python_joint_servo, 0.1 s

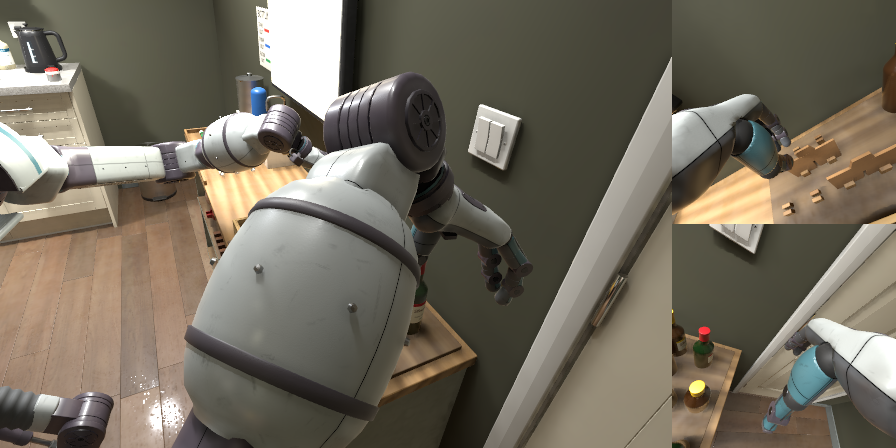R joints 118 37 -52 96 -124 99 -136, 852 -172 1069, 0 0 -100, 100 0 0, 119, tips 21 -13 152, 30 130 154, 6 130 155. L joints 88 55 -37 112 42 -91 51, 792 355 902, 7 2 -100, -96 -27 -8, 15, tips 21 -40 153, 30 -75 154, 6 -76 155. Torso joints 280. Base. Camera 636 -504 1397, 16 83 -54, 99 -17 4
right.servo_j([2.056, 0.649, -0.908, 1.677, -2.167, 1.723, -2.371])
right.gripper.move(0.119)
right.move_thumb(0.021, -0.013, 0.152)
right.move_index(0.030, 0.130, 0.154)
right.move_middle(0.006, 0.130, 0.155)
left.servo_j([1.539, 0.968, -0.647, 1.954, 0.739, -1.589, 0.894])
left.gripper.move(0.015)
left.move_thumb(0.021, -0.040, 0.153)
left.move_index(0.030, -0.075, 0.154)
left.move_middle(0.006, -0.076, 0.155)
torso.move(0.280)
base.move(0.000, 0.000, 0.000)

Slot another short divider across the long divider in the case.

left.servo_j([1.499, 0.972, -0.651, 1.954, 0.716, -1.554, 0.903])
left.move_middle(0.006, -0.076, 0.154)
